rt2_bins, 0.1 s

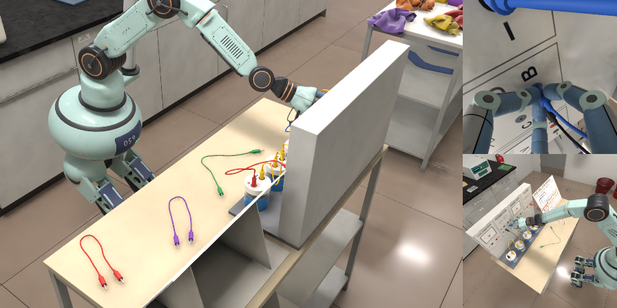R 753 100 219, 89 26 -37, -44 72 -54, 6, tips 0 -8 143, 12 7 145, -10 6 145. Base. Camera 1028 -1092 984, -37 70 -61, 88 48 2

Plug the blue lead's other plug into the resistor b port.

0 127 128 128 128 128 128 248 128 128 128 128 128 128 128 128 128 128 128 128
